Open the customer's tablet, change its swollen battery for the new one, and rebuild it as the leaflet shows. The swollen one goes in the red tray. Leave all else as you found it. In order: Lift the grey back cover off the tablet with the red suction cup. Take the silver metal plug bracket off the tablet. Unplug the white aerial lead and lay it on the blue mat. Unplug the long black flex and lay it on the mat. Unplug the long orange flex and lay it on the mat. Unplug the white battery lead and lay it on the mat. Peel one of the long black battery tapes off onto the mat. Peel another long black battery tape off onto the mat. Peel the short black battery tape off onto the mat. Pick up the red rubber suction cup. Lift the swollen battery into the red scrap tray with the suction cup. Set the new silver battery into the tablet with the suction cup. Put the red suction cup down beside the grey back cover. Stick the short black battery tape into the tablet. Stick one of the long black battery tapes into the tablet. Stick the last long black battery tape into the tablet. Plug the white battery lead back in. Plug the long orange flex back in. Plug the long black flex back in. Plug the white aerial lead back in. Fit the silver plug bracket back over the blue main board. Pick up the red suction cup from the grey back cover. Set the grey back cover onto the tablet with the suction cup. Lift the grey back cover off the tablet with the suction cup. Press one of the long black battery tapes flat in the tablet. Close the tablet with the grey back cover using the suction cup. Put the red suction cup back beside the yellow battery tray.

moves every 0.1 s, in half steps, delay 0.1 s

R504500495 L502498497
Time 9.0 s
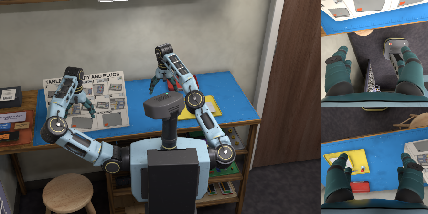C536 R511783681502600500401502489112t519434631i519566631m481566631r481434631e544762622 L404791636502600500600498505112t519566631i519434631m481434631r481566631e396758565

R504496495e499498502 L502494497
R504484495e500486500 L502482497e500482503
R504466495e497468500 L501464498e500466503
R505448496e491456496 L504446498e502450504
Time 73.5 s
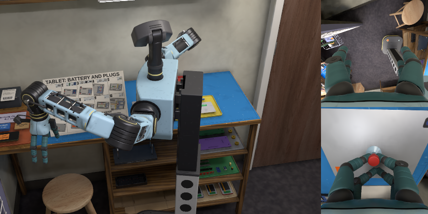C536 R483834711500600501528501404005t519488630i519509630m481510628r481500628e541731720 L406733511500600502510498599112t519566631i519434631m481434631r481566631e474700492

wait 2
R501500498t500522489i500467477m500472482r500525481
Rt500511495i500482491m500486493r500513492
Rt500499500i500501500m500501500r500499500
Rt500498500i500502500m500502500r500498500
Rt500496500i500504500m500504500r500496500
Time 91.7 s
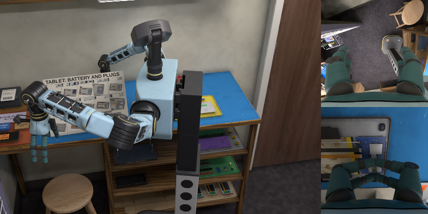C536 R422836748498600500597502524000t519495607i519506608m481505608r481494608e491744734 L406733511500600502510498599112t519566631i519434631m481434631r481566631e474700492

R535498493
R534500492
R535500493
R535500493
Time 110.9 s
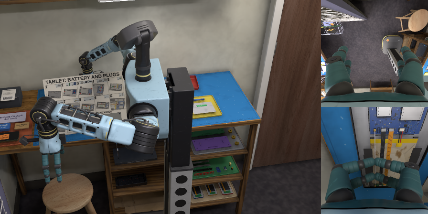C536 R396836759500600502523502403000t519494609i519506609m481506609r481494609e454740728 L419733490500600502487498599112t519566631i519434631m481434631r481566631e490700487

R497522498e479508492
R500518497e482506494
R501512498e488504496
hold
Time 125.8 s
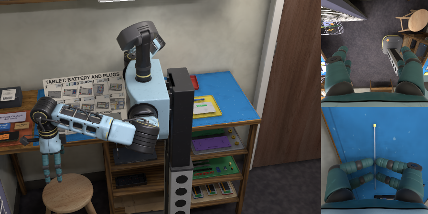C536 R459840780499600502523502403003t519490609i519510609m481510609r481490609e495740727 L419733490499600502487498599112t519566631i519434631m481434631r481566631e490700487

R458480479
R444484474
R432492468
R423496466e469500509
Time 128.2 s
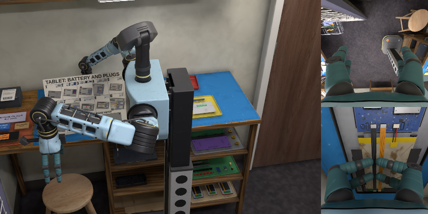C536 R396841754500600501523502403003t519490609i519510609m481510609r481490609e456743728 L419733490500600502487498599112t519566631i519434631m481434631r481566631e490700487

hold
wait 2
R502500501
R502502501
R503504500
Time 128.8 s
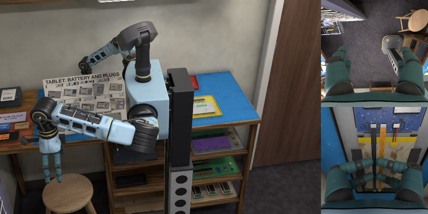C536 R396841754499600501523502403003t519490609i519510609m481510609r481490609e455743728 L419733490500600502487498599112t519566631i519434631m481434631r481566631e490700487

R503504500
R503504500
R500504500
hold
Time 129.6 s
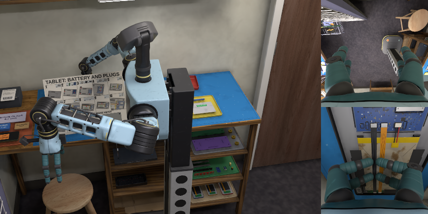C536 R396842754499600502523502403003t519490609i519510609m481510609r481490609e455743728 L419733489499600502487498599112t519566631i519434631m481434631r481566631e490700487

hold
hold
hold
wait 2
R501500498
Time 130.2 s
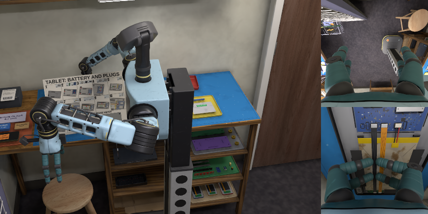C536 R396842754499600502523502403003t519490609i519510609m481510609r481490609e455743728 L419733490499600502487498599112t519566631i519434631m481434631r481566631e490700487

hold
R501502498
hold
R503502500
hold
Ri500500501
hold
Rr500500501
Ri500500501m500500501
hold
hold
Rt500505500i500495500m500495500r500505500
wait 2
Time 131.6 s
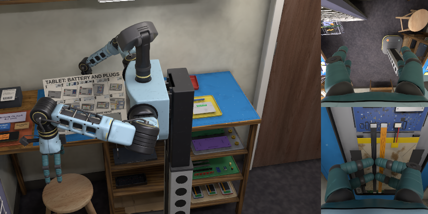C536 R396842754499600502523502403000t519493609i519507609m481507609r481493609e455743728 L419733489499600502487498599112t519566631i519434631m481434631r481566631e490700487

Rt500503498i500495497m500495497r500505497
Rt500507494i500488491m500488491r500511491
Rt500511490i500484485m500484485r500516485
hold
hold
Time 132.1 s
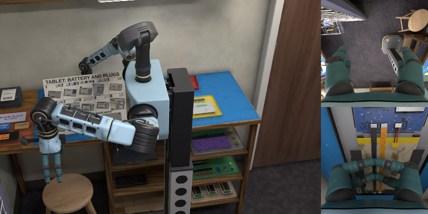C536 R396842754499600502523502403000t519495608i519505608m481505608r481495608e455743728 L419733490500600502487498599112t519566631i519434631m481434631r481566631e490700487

R503498500i500486487r500515487
Rm500485487
R501496498
hold
R501494498
R503494500
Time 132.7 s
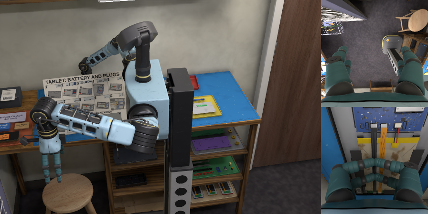C536 R396842754499600501523502403000t519495608i519505608m481505608r481495608e455743728 L419733490500600502487498599112t519566631i519434631m481434631r481566631e490700487

R503494500
R503494500
R503494500t500509492
R503492500
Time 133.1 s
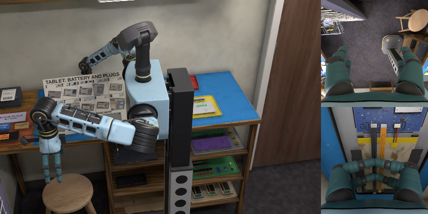C536 R396841754499600502523502403000t519495608i519505608m481505608r481495608e455743728 L419733490500600502487498599112t519566631i519434631m481434631r481566631e490700487

hold
R501494498
R501494498
hold
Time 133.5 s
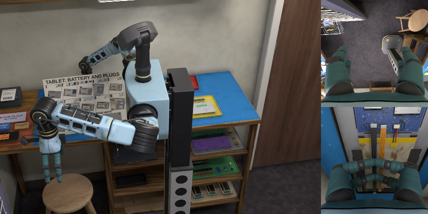C536 R397840754499600502523502403000t519495608i519505608m481505608r481495608e456743728 L419733490500600502487498599112t519566631i519434631m481434631r481566631e490700487

hold
hold
R504490501
R510482503
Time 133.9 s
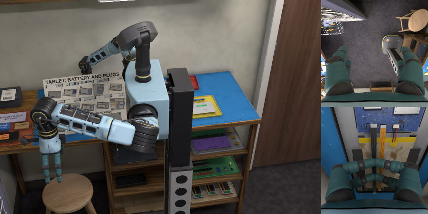C536 R397840754499600502523502403000t519495607i519505608m481505608r481495608e456743728 L419733490500600502487498599112t519566631i519434631m481434631r481566631e490700487

R519476504
R527478507
R536484509
R542490511
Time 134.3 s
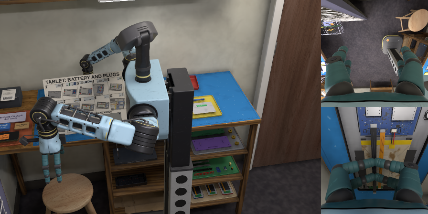C536 R399837755499600502523502403000t519495607i519505608m481505608r481495608e461741730 L419733490500600502487498599112t519566631i519434631m481434631r481566631e490700487

R546494511
R548496513
R548498513
R551498512
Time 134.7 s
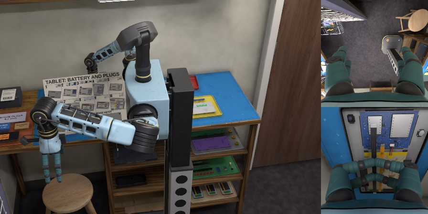C536 R407836757499600502523502403000t519495607i519505608m481505608r481495608e467740730 L419733490500600502487498599112t519566631i519434631m481434631r481566631e490700487

R551498512
R551500512
R549500514
R549500514
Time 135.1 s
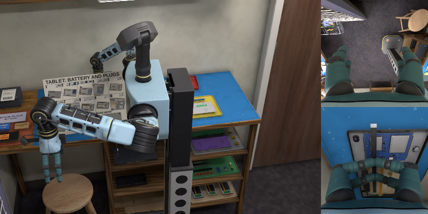C536 R414836759499600502523502403000t519495607i519505608m481505608r481495608e473738731 L419733490500600502487498599112t519566631i519434631m481434631r481566631e490700487

R549498514e537496500
R551498512
R551498512
R552498513
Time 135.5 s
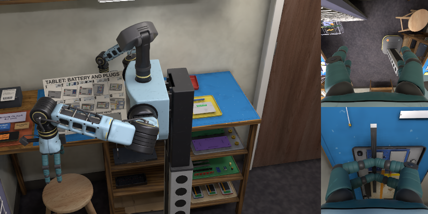C536 R423836762499600502523502403000t519495607i519505608m481505608r481495608e479737730 L419733490500600502487498599112t519566631i519434631m481434631r481566631e490700488

R551498512
R551498512
R549498514
R549500514
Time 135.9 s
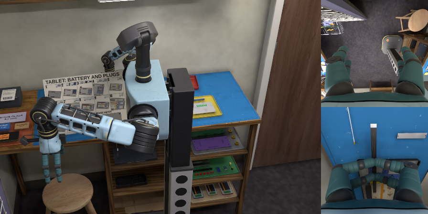C536 R430836764499600502523502403000t519495607i519505608m481505608r481495608e484735730 L419733490500600502487498599112t519566631i519434631m481434631r481566631e490700488

R549500514e532498494
R551500512
R551498512
R549498511
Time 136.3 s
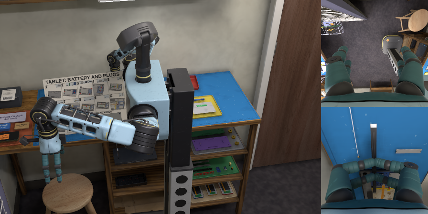C536 R439836766499600502523502403000t519495607i519505608m481505608r481495608e489735729 L419733490500600502487498599112t519566631i519434631m481434631r481566631e490700488

R549498511
R549500514
R549500514
R549500514
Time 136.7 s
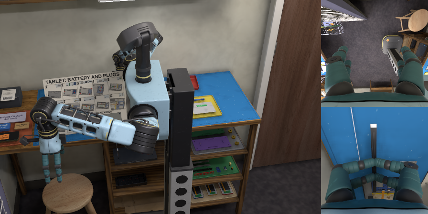C536 R447836769499600501523502403000t519495607i519505608m481505608r481495608e493734727 L419733490500600502487498599112t519566631i519434631m481434631r481566631e490700488

R548500513
R548502513e526504492
R545506513
R542512511
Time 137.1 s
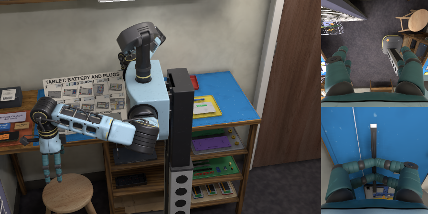C536 R455837771499600501523502403000t519495607i519505608m481505608r481495608e497734726 L419733490500600502487498599112t519566631i519434631m481434631r481566631e490700488

R536520509
R528524506
R522524507
R516522505
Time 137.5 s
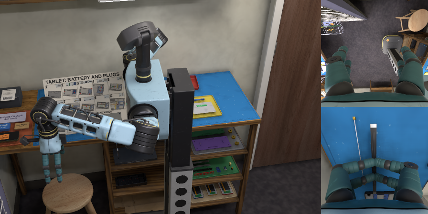C536 R460840772499600501523501403000t519495607i519505608m481505608r481495608e498735726 L419733490499600502487498599112t519566631i519434631m481434631r481566631e490700487

R510514503
hold
hold
hold
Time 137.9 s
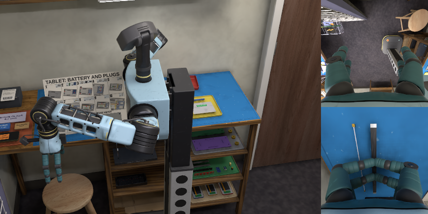C536 R461842773499600502523502403000t519495607i519505608m481505608r481495608e498736726 L419733490499600502487498599112t519566631i519434631m481434631r481566631e490700487

hold
hold
hold
R500500500
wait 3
R501500498
R501502498
hold
R501502498
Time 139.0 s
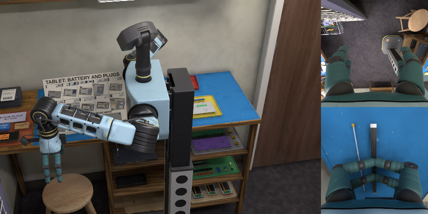C536 R461843773499600501523502403000t519495607i519505608m481505608r481495608e498737726 L419733490499600502487498599112t519566631i519434631m481434631r481566631e490700487

R501504498
hold
R500504500
R500504500
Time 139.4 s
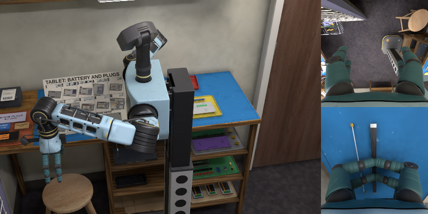C536 R461843773499600501523502403000t519495607i519505608m481505608r481495608e497737726 L419733490499600502487498599112t519566631i519434631m481434631r481566631e490700487

R501504498
R501504498
R501498498
Rt500509493
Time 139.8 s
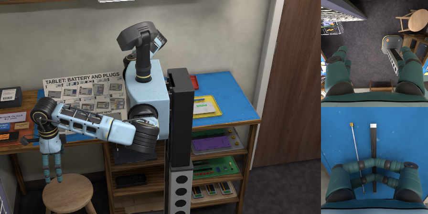C536 R461844773499600502523502403000t519495607i519505608m481505608r481495608e497737726 L419733489499600502487498599112t519566631i519434631m481434631r481566631e490700487

hold
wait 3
Rt500508494i500487489m500487489r500513489
Rt500503497i500494494m500494494r500506494
Rt500497501i500502500m500503500r500498500
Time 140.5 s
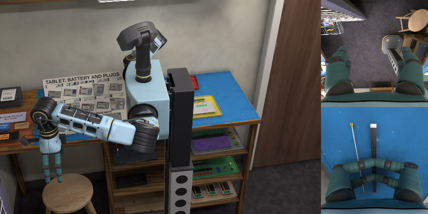C536 R461843773499600502523502403000t519495607i519505608m481505608r481495608e497737726 L419733490499600502487498599112t519566631i519434631m481434631r481566631e490700487

Rt500495502i500506501m500506501r500495501
Ri500505501
Rt500497501
Rm500502500
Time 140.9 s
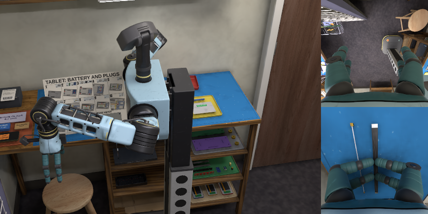C536 R461843773499600502523502403003t519490609i519509609m481510609r481491609e497737726 L419733490499600502487498599112t519566631i519434631m481434631r481566631e490700487

Ri500502501
Rm500502501
hold
hold
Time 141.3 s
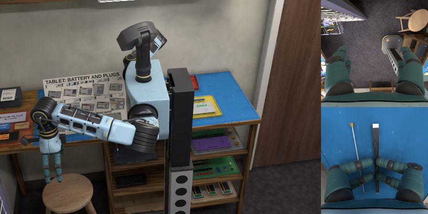C536 R461843773499600501523502403005t519490609i519510609m481511609r481490609e497737726 L419733490499600502487498599112t519566631i519434631m481434631r481566631e490700487

hold
hold
R503494500m500501501
R503488500
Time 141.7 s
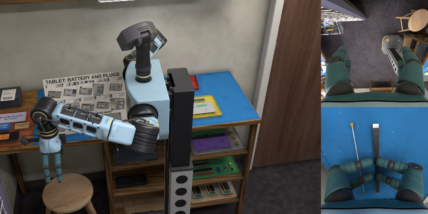C536 R461843773499600501523502403005t519490609i519511609m481511609r481490609e497737726 L419733490499600502487498599112t519566631i519434631m481434631r481566631e490700487

R502482501
R500482500
R500486500m500499500
hold
